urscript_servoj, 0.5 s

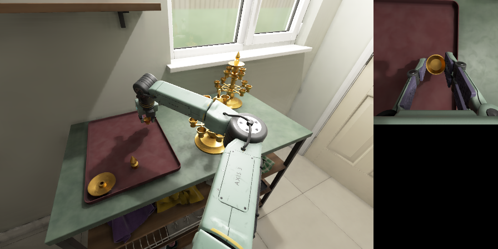R joints 31 96 -83 91 -100 73 35, 863 189 73, 43 21 -88, 44 -90 0, 36. Torso joints 619. Base. Camera 242 -1 521, 79 -1 -62, -1 -100 0
servoj([0.5459, 1.6795, -1.4455, 1.5846, -1.7448, 1.2798, 0.6159])
rq_move(179)
set_torso([0.619])
set_base([0.000, 0.000, 0.0000])

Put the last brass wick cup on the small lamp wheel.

servoj([0.7393, 1.7522, -1.3214, 1.7640, -1.6308, 1.3683, 0.6260])
rq_move(197)
set_base([0.000, 0.000, 0.0001])
